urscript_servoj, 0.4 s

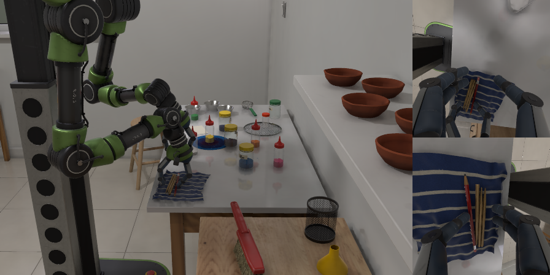R joints -46 -15 116 -16 -84 -139, 284 -16 26, -28 -2 -96, -96 -8 28, 39, tips 0 -29 146, 12 27 147, -12 27 147. L joints -35 -32 136 -27 -75 -136, 292 131 86, 0 0 -100, 99 16 0, 44, tips 0 31 145, 12 -30 146, -12 -30 146. Torso joints 618. Base. Camera 507 -1347 728, -7 93 -37, 100 7 -1
servoj([-0.8033, -0.2565, 2.0326, -0.2725, -1.4592, -2.4345]) # right
rq_move(176) # right
set_thumb([0.000, -0.029, 0.146]) # right
set_index([0.012, 0.027, 0.147]) # right
set_middle([-0.012, 0.027, 0.147]) # right
servoj([-0.6150, -0.5599, 2.3808, -0.4796, -1.3110, -2.3661]) # left
rq_move(166) # left
set_thumb([0.000, 0.031, 0.145]) # left
set_index([0.012, -0.030, 0.146]) # left
set_middle([-0.012, -0.030, 0.146]) # left
set_torso([0.618])
set_base([0.000, 0.000, 0.0000])

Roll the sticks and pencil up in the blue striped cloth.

servoj([-0.8150, -0.2625, 2.0390, -0.2786, -1.4657, -2.4153]) # right
rq_move(175) # right
rq_move(165) # left
set_index([0.012, -0.030, 0.147]) # left
set_middle([-0.012, -0.030, 0.147]) # left
set_base([0.000, 0.000, 0.0001])
